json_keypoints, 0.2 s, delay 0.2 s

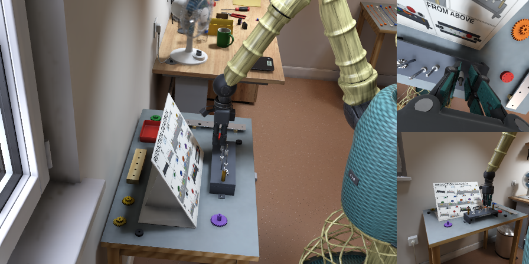R 566 -357 104, 0 1 -100, -26 -97 -1, 19. Camera 1021 1069 1123, -21 -81 -55, -98 21 7
{"arm": {"points": [566.7, -358.0, 224.0, 571.5, -338.3, 104.1, 561.4, -375.9, 103.9]}}

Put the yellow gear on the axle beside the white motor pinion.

{"arm": {"points": [597.9, -350.0, 305.6, 601.2, -323.2, 185.7, 592.5, -375.7, 185.6]}}
